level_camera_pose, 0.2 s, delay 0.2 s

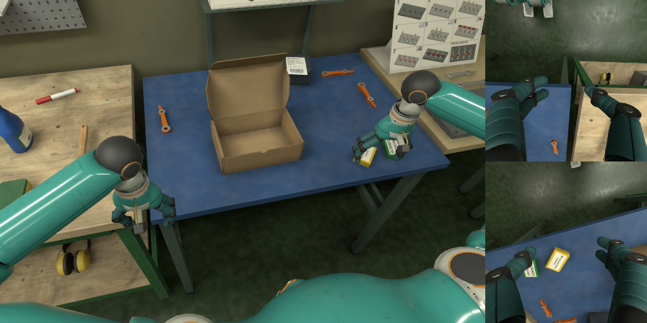R 384 629 533, -1 100 3, -100 -1 0, 93, tips 0 -56 145, 12 54 147, -12 54 147. L -192 617 322, -2 100 5, -98 -1 -22, 56, tips 0 37 145, 12 -36 146, -12 -35 146. Base. Camera 1608, 2 78 63, 100 -3 0
R596657383499600503400499500093t500500500i500500500m500500500 L452654331498600505402499478056t500500500i500500500m500500500 B500500500

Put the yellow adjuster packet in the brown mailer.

R600666407500600501408499539096t500499500i500501500m500501500 L452654330498600505402499478055m500499501
